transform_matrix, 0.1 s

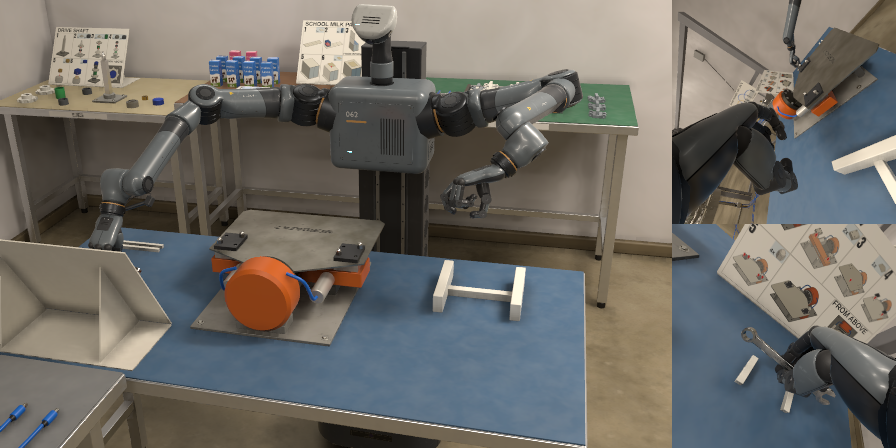R 641 -571 49, -2 -1 -100, 100 1 -2, 0, tips 18 49 120, 24 57 124, 6 50 122, -14 42 56. L 538 304 233, 35 -14 -92, -25 94 -24, 16, tips 17 -23 108, 26 -69 109, 6 -44 75, -13 -40 67. Base. Camera 2228 515 990, -87 -27 -41, -28 96 -3
right matrix: -0.007 1.000 -0.023 0.641 1.000 0.007 -0.011 -0.571 -0.010 -0.024 -1.000 0.049; gripper: 0.000; thumb: 0.018 0.049 0.120; index: 0.024 0.057 0.124; middle: 0.006 0.050 0.122; ring: -0.014 0.042 0.056
left matrix: -0.900 -0.254 0.353 0.538 -0.320 0.936 -0.145 0.304 -0.294 -0.244 -0.924 0.233; gripper: 0.016; thumb: 0.017 -0.023 0.108; index: 0.026 -0.069 0.109; middle: 0.006 -0.044 0.075; ring: -0.013 -0.040 0.067
base: 0.000 0.000 0.000

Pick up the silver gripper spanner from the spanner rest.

right matrix: -0.007 1.000 -0.024 0.640 1.000 0.006 -0.011 -0.571 -0.011 -0.024 -1.000 0.044; thumb: 0.021 0.066 0.111; index: 0.023 0.044 0.119; middle: 0.006 0.042 0.118; ring: -0.013 0.042 0.057
left matrix: -0.900 -0.254 0.354 0.538 -0.321 0.936 -0.145 0.304 -0.295 -0.244 -0.924 0.233; thumb: 0.017 -0.024 0.108; ring: -0.013 -0.040 0.066
